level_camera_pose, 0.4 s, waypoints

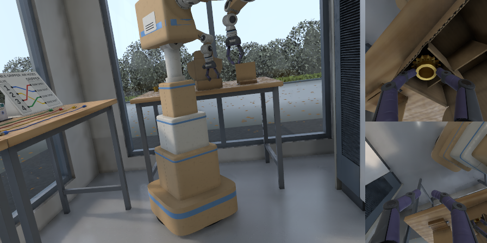R 316 10 1598, 8 99 12, -81 0 58, 21, tips 0 -19 146, 0 19 147. L 220 125 1997, 14 98 15, -74 0 68, 39, tips 0 28 145, 0 -27 146. Base. Camera 1004, -3 20 98, 99 13 0
R579502649508599512419500558021t500500500i500500500 L555531749514598515426500568039t500500500i500500500 B500500500

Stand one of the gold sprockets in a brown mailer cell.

R579502649508599512419499558022 L555532749514598515426501568024t500478492i500532487
